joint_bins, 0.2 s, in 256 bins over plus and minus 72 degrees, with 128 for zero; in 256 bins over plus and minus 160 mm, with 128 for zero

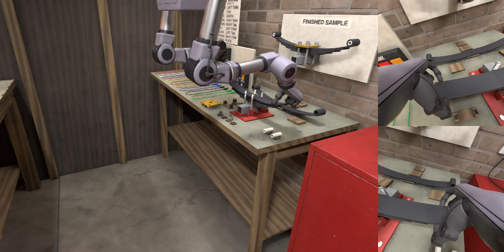R joints -19 -3 116 12 -63 13, 361 -196 969, -5 39 -92, 98 -15 -12, 26, tips 15 15 111, 23 68 109, 5 45 62, -12 43 56, -28 40 50. L joints -19 -5 117 10 -65 11, 362 194 977, -6 -36 -93, -99 -13 11, 26, tips 16 -15 112, 23 -67 110, 5 -45 62, -12 -43 56, -28 -40 50. Torso joints 758. Base. Camera -439 -984 1353, 37 83 -41, 91 -41 -1

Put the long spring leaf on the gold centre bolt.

128 128 126 128 130 128 30 128 128 128 128 128 128 128 128 128 128 128 128 128 128 128 128 128 126 128 130 128 28 128 128 128 128 128 128 128 128 128 128 128 128 128 128 128 128 128 128 128
